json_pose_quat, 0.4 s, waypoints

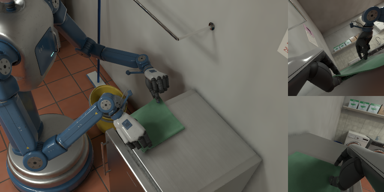R 724 -202 881, 40 14 -91, 70 -68 20, 26, tips 21 34 177, 22 99 178, 9 62 105, -14 57 94, -31 55 85. L 739 71 883, 44 -71 -55, -38 40 -83, 0, tips 19 -46 176, 25 -66 176, 9 -64 89, -14 -61 80, -32 -59 73. Camera 846 -1044 2176, -11 65 -75, 98 22 4
{"right": {"position": [0.724, -0.202, 0.881], "rotation": [0.017, 0.893, 0.397, 0.214], "gripper": 0.026, "thumb": [0.021, 0.034, 0.177], "index": [0.022, 0.099, 0.178], "middle": [0.009, 0.062, 0.105], "ring": [-0.014, 0.057, 0.094], "little": [-0.031, 0.055, 0.085]}, "left": {"position": [0.739, 0.071, 0.883], "rotation": [0.102, -0.287, 0.832, -0.465], "gripper": 0.000, "thumb": [0.019, -0.046, 0.176], "index": [0.025, -0.066, 0.176], "middle": [0.009, -0.064, 0.089], "ring": [-0.014, -0.061, 0.080], "little": [-0.032, -0.059, 0.073]}}

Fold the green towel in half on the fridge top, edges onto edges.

{"right": {"position": [0.713, -0.192, 0.919], "rotation": [0.020, 0.892, 0.397, 0.215], "gripper": 0.039, "thumb": [0.021, 0.024, 0.177], "index": [0.022, 0.107, 0.178], "middle": [0.009, 0.062, 0.106], "little": [-0.030, 0.055, 0.085]}, "left": {"position": [0.738, 0.071, 0.883], "rotation": [0.100, -0.287, 0.833, -0.463], "thumb": [0.024, -0.070, 0.168], "index": [0.029, -0.043, 0.165], "ring": [-0.015, -0.061, 0.080], "little": [-0.031, -0.059, 0.073]}}
